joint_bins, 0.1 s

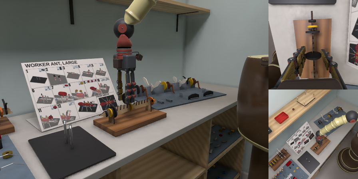R joints -63 36 36 68 0 39 -48, 325 589 121, -1 0 -100, 94 35 -1, 48. Torso joints 352. Base. Camera -431 849 338, 90 -36 -23, -37 -93 0

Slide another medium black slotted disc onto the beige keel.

128 128 128 128 128 127 128 84 128 128 128 128
